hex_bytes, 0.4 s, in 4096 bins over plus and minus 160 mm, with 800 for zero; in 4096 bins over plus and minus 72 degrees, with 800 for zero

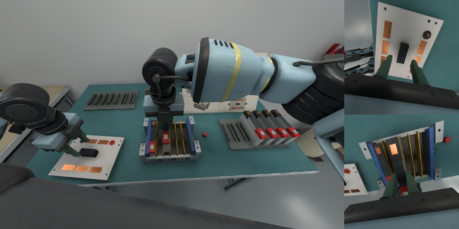R -23 329 246, 0 100 -1, 100 0 6, 22. L -330 384 193, 1 100 -1, 7 1 100, 46. Base. Head 9 48. Camera 478, 0 74 67, 100 0 0

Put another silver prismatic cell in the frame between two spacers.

80580287C801800807FFF800800800800800800953800800800800800
